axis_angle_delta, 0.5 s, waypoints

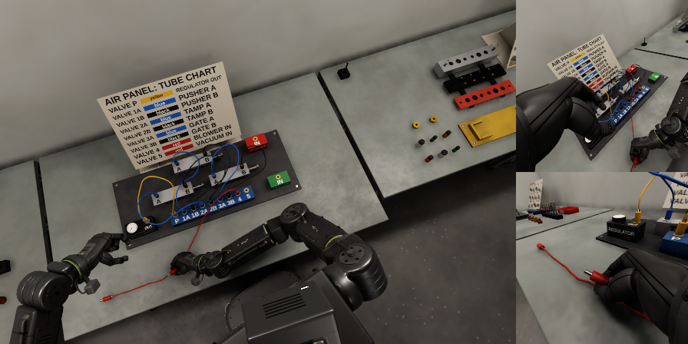R 385 205 10, -8 71 -70, 99 15 3, 0, tips 13 38 102, 14 46 104, 6 38 53, -8 35 48, -18 34 43. L 431 218 380, -24 -35 -91, -82 57 0, 14, tips 13 -21 104, 13 -58 105, 5 -37 62, -8 -34 56, -18 -33 50. Base. Camera 157 -1 1220, 29 -19 -94, -56 -83 -1

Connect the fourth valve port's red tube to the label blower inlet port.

right position: -2.1 -0.5 0.1; rotation: -0.77 0.63 0.03 0.2; thumb: 0.1 0.2 -0.1; index: 0.1 -0.2 -0.1; middle: 0.0 0.0 0.0; ring: -0.1 0.1 -0.1; little: 0.0 0.0 0.0
left position: 0.0 0.0 0.0; gripper: 1.4; thumb: 0.0 0.0 0.0; index: 0.0 0.0 0.0; middle: 0.0 0.0 0.0; ring: 0.0 0.0 0.0; little: 0.0 0.0 0.0
base: 0.0 0.0 0.0
